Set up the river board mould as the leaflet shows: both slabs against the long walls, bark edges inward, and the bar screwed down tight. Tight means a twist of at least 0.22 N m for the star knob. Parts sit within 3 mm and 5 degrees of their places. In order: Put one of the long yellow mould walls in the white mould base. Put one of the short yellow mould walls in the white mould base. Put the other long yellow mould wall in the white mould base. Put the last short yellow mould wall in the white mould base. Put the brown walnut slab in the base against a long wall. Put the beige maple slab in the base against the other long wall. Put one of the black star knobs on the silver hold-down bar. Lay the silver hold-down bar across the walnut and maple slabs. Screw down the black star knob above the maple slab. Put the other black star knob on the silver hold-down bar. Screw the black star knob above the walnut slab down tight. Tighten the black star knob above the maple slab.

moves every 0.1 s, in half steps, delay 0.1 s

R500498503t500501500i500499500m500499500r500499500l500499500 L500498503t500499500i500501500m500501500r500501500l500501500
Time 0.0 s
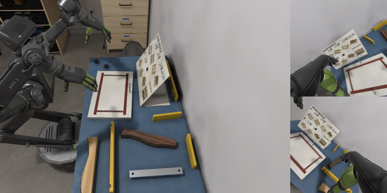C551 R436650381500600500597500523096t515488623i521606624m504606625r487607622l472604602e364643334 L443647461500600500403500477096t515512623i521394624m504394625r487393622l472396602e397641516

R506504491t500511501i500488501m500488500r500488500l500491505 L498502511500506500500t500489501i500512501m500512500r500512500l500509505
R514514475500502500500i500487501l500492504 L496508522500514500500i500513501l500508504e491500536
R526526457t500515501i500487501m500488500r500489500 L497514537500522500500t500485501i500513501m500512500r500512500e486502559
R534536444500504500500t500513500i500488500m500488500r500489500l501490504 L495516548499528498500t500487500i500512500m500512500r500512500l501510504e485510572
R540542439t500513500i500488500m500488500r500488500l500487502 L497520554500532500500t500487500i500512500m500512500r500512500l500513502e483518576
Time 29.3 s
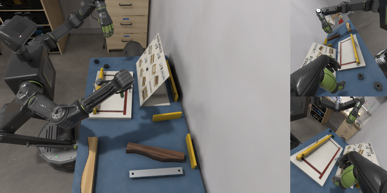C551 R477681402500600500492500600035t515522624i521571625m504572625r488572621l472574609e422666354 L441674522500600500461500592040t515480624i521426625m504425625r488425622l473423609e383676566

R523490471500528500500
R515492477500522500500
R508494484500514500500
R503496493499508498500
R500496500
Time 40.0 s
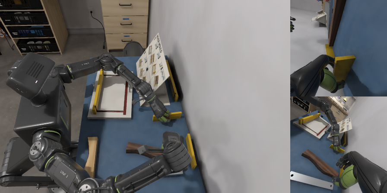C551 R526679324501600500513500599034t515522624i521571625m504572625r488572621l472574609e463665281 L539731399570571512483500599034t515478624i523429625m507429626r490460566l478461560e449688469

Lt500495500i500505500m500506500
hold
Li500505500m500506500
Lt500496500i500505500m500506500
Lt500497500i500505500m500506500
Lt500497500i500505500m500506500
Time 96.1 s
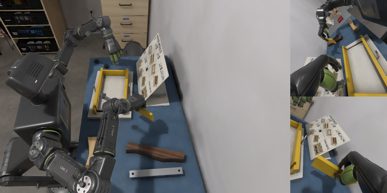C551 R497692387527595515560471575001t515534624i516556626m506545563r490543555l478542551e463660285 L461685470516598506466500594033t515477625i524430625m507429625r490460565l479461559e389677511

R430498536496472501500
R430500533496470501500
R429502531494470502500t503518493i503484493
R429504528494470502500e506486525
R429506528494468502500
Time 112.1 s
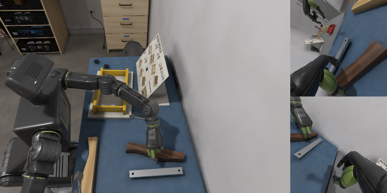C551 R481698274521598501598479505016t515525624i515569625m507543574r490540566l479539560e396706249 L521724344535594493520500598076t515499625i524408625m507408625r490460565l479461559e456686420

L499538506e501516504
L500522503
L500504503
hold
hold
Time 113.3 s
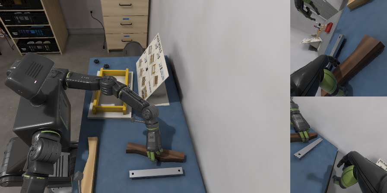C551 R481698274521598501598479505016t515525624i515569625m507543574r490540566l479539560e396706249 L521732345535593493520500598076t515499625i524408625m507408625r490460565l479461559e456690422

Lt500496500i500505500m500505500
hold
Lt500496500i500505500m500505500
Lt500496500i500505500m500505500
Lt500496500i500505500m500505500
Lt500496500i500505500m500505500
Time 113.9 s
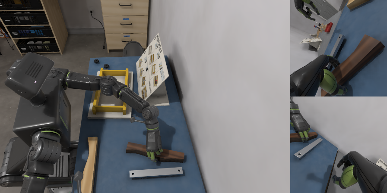C551 R481698274521598501598479505016t515525624i515569625m507543574r490540566l479539560e396706249 L521732345535594493520500598065t515494625i524414625m506414625r490460565l479461559e456690422

Lt500496500i500499500m500499500
Lt500496500i500498500m500498500
Lt500496500
Lt500496500
Lt500496500
Lt500496500
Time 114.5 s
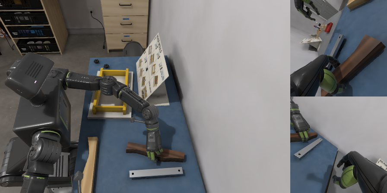C551 R481698274521598501598479505016t515525624i515569625m507543574r490540566l479539560e396706249 L521732345535593493520500598058t515488625i524414625m507414625r490460565l479461559e456690422

Lt500496500
hold
Lt500497500
Lt500497500
Lt500497500
Lt500500499i500501500m500501500
Lt500493499i500504500m500504500r500500499l500499499
Lt501485497i499508500m500508499r500500497l500500498
Lt501478495i499511499m500511498l500500497
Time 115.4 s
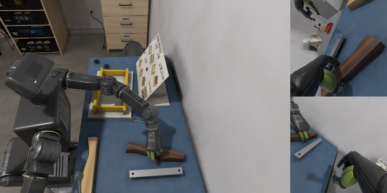C551 R481698274521598501598479505016t515525624i515569625m507543574r490540566l479539560e396706249 L521732345535594493520500598051t515481624i524416625m507415625r490460565l479461559e456690422

Lr500500497l501500497
Lt501478495i499512499m499512498r500500497
Ll501499498
Lr500500497l500500498
Lm500511498l500500498
Lr500499497l500500498
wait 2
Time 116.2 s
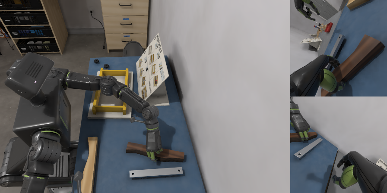C551 R481698274521598501598479505016t515525624i515569625m507543574r490540566l479539560e396706249 L521732345535594493520500598048t515480624i523417625m506417625r491459558l479460553e456690422

Lr499499498l500499499
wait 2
L498490501r500498499l500499499
L498482501
L498470501
L497460502
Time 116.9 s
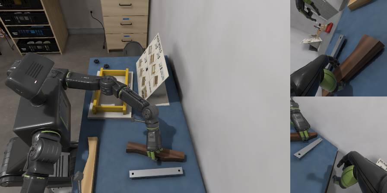C551 R481698274521598501598479505016t515525624i515569625m507543574r490540566l479539560e396706249 L521729345535594493520500598048t515480624i524417625m506417625r490457556l478459551e456688421

L497446502
L497440502
L497442502e493464487
L497450502
L498470504e495478489
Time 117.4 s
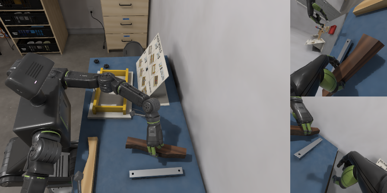C551 R481698274521598501598479505016t515525624i515569625m507543574r490540566l479539560e396706249 L521717345535593493520500598048t515480624i524417625m506417625r490457556l478459551e456682420

hold
hold
hold
L495490506499492498500
L488484511500484500500
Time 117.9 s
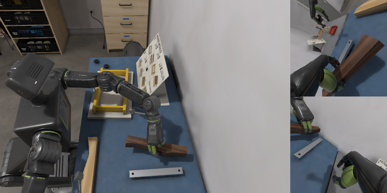C551 R481698274521598501598479505016t515525624i515569625m507543574r490540566l479539560e396706249 L521715345535593493519500598048t515480624i524417625m506417625r490457556l478459551e455679419

L486478518500478500500
L482476520500474500500
L482476520500472500500e495462541
L482476520497470500500
L482478523500470500500
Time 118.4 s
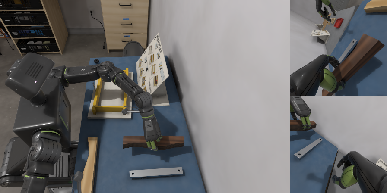C551 R481698274521598501598479505016t515525624i515569625m507543574r490540566l479539560e396706249 L517709350536593501496500600048t515480624i524417625m506417625r490457556l478459551e455673431

L481480526500472500500
L481480526500472500500
L481482526500472500500e488474518
L483482524500470500500e492484516
L483482524500470500500e494488512
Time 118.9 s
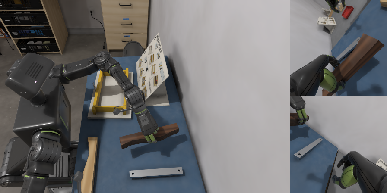C551 R481698274521598501598479505016t515525624i515569625m507543574r490540566l479539560e396706249 L513705357534593511469500595047t515480624i524417625m506417625r490457556l478459551e452663440

L483482524500472500500
L484486526501472502500
L483488524500470500500
L480490524500470500500
L480488527500472500500
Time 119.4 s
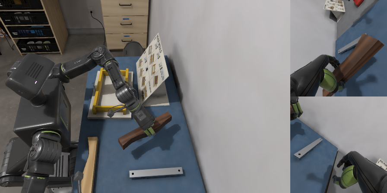C551 R481698274521598501598479505016t515525624i515569625m507543574r490540566l479539560e396706249 L508702363530593520443500582047t515480624i524417625m506417625r490457556l478459551e449657443

L481490528502472499500
L483492527502470499500
L481492526502470499500e484470494
L481490528502472499500
L481488528502472499500
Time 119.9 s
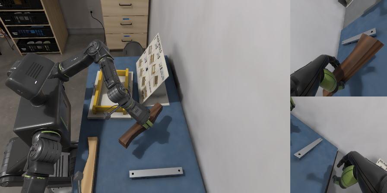C551 R481698274521598501598479505016t515525624i515569625m507543574r490540566l479539560e396706249 L503701371524593529423500564047t515480624i524417625m506417625r490457556l478459551e445649444

L482492530500472500500
L483494532500472500500
L483494532502470499500
L480492531502470499500e485478489
L479492530502472499500
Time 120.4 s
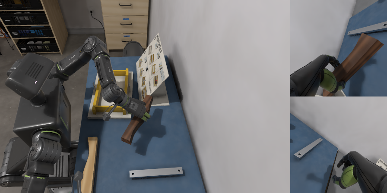C551 R481698274521598501598479505016t515525624i515569625m507543574r490540566l479539560e396707249 L498699380515592535407501538047t515480624i524417625m506418625r490457556l478459551e441643444

L480494531502472499500
L482494533500470500500
L483496534500472500500
L484496533502474499500
L487498529503476500500
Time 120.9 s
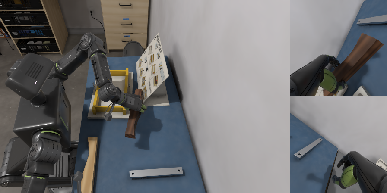C551 R481698274521598501598479505016t515525624i515569625m507543574r490540566l479539560e396707249 L493699388507592538401502514047t515480624i524417625m506418625r490457556l478459551e438640445

L488498521503482500500
L490498514500488500500
L496496508500494500500
L499496506
hold
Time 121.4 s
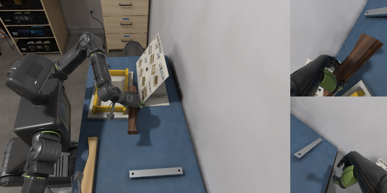C551 R481698274521598501598479505016t515525624i515569625m507543574r490540566l479539560e396707249 L491699392502592539400502501047t515480624i524417625m506418625r490457556l478459551e437639445

hold
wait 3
L500498500
Le499494491
hold
hold
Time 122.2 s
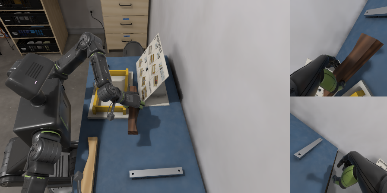C551 R481698274521598501598479505016t515525624i515569625m507543574r490540566l479539560e396706249 L491699392502592540400501502047t515480624i524417625m506418625r490457556l478459551e437638444

hold
B499503500
B496510500
B491521500
B486532500
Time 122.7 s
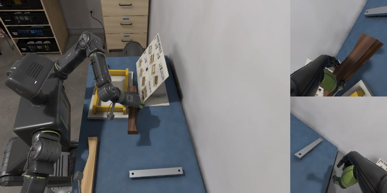C551 R480699275520598502598480505016t515525624i515569625m507543574r490540566l479539560e393706253 L490699394502592540400501502047t515480624i524417625m506418625r490457556l478459551e434638448

B482541500
B478549500
B476554500
B475557500
B475558500
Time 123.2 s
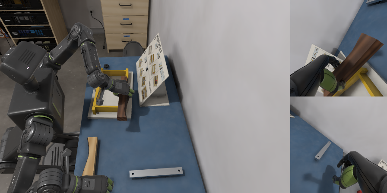C551 R462698299521598501598479505016t515525624i515569625m507543574r490540566l479539560e376706277 L472699417502592540400502501047t515480624i524417625m506418625r490457556l478459551e416638472

B476557500
B477553500
B479547501
B483539501
B487530500
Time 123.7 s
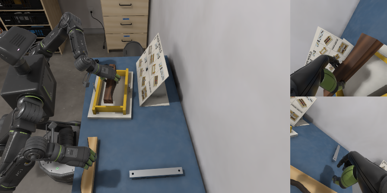C551 R445698323521598501598479506016t515525624i515569625m507543574r490540566l479539560e360706298 L455699441502592539400502501047t515480624i524417625m506418625r490457556l478459551e401638492

B491520500
B496509500
hold
hold
L502514496 B500500500
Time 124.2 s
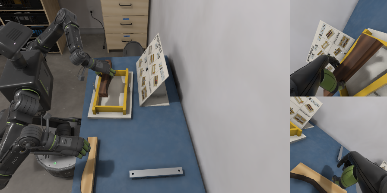C551 R439698330521598501598479505016t515525624i515569625m507543574r490540566l479539560e354707306 L449699449502592540400502501047t515480624i524417625m506418625r490457556l478459551e395638500

L498528497496500498500
L498534497
L499532496496500498500
L501530494
L499524498
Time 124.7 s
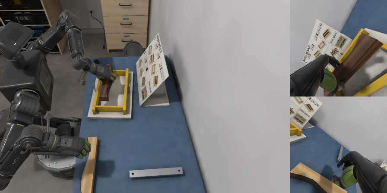C551 R439698331521598501598479506016t515525624i515569625m507543574r490540566l479539560e354706306 L449707447503593537400503501047t515480624i524417625m506418625r490457556l478459551e398642500

L498522501
L498520501
L500518503
L500514503
L498508501
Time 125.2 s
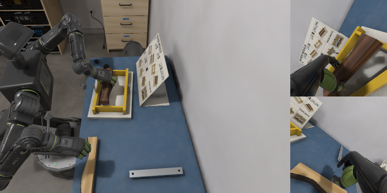C551 R439698330521598501598479506016t515525624i515569625m507543574r490540566l479539560e354706306 L449714447503593537400503501047t515480624i524417625m506418625r490457556l478459551e400644499

hold
hold
L500496503
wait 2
Lt500478495i499512499m500509499
L500496503
hold
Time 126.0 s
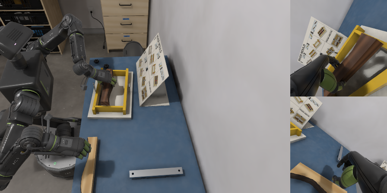C551 R439698330521598501598479506016t515525624i515569625m507543574r490540566l479539560e354706306 L449715447503593537400503501047t515479624i524417625m506417625r490457556l478459551e400645499

hold
hold
L498498504e495494493
L496498505502498499500
L496498505503498498500
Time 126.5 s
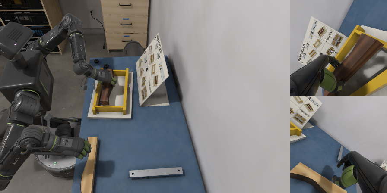C551 R439698330521598501598479506016t515525624i515569625m507543574r490540566l479539560e354707306 L449715447503593537400503501047t514479624i524417625m506417626r490457556l478459551e400644499

L497498507
L497502507503500498500
L498502504e510512497
L498500501503500500500
Lt502479494m500510498
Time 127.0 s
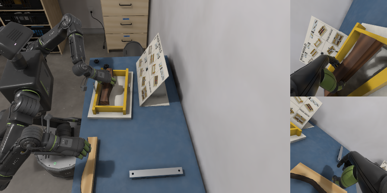C551 R439698330521598501598479506016t515525624i515569625m507543574r490540566l479539560e354706306 L449716448504592540400505501047t514479624i524417625m506417626r490457556l478459551e400644499

hold
hold
L498500501502498499500
L500502500503498498500e510514493
L500502500504500499500
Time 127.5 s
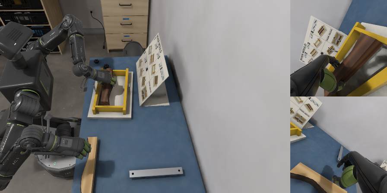C551 R439698330521598501598479506016t515525624i515569625m507543574r490540566l479539560e354706306 L449716448504591541400504500047t515479624i524417625m506417625r490457556l478459551e401645498

L500504500504500499500e512518496
L498508501504500499500
L497514500503500500500e514524495
L498518501
L498518501e514526500
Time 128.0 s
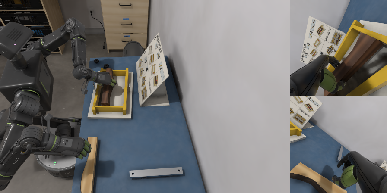C551 R439698330521598501598479506016t515525624i515569625m507543574r490540566l479539560e354707306 L449719448504589545400505500047t515479624i524417625m507417625r490457556l478459551e405652498

L498518501
L498516501e512524499
L498508501
hold
hold
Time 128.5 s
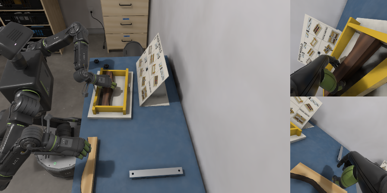C551 R439698330521598501598479506016t515525624i515569625m507543574r490540566l479539560e354707306 L448724448504589545400505500047t515479624i524417625m507417625r490457556l478459551e407656498

L500504500e506512498
L500510500t503479495i498513499
L501512502e512524499
L501510502
hold
